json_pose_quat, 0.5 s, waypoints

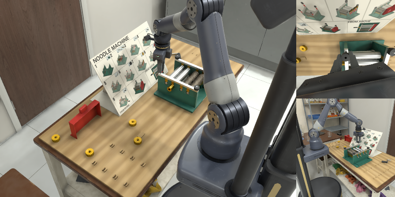R 453 -274 921, 0 0 -100, 15 -99 0, 25. Base. Camera -36 744 1791, 35 -64 -69, -87 -49 1
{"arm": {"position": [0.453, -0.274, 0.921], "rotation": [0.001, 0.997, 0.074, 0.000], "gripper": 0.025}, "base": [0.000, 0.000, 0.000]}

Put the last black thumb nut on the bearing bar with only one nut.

{"arm": {"position": [0.454, -0.274, 0.919], "rotation": [0.000, 0.997, 0.075, 0.000], "gripper": 0.001}}
